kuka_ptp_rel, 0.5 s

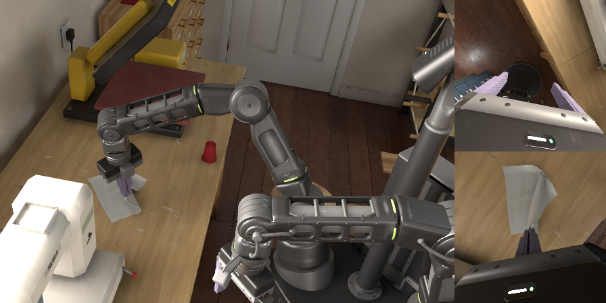R joints 53 14 16 87 -30 74 56, 358 -573 88, -17 -6 -98, -98 -8 17, 2. L joints -70 22 -32 93 -4 81 40, 390 -42 222, 0 0 -100, 0 -100 0, 110. Torso joints 533. Camera 857 376 1126, -52 -58 -63, -80 59 11

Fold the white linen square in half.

R: PTP_REL {A1 0.10, A2 0.41, A3 0.39, A4 -0.15, A5 -0.27, A6 -0.05, A7 0.38}
R: GRIP(0.2)
